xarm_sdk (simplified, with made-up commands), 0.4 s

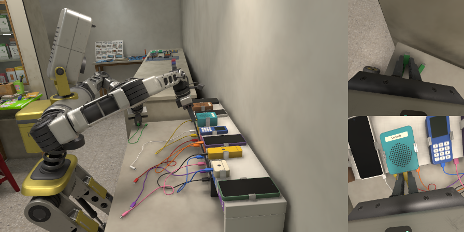R 559 77 167, 31 -2 -95, -4 -100 0, 11. L 278 438 17, -6 49 -87, 99 12 0, 15. Base. Camera 393 -988 610, 7 93 -37, 99 -10 -6
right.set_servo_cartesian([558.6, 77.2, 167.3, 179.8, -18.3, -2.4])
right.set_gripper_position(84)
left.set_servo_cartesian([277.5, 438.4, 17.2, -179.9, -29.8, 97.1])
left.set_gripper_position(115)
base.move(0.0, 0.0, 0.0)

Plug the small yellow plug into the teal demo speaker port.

right.set_servo_cartesian([558.9, 75.9, 167.2, 179.9, -19.3, -2.7])
right.set_gripper_position(0)
left.set_servo_cartesian([278.4, 438.3, 17.0, -179.9, -29.8, 97.0])
left.set_gripper_position(0)
base.move(0.0, -0.1, 0.0)
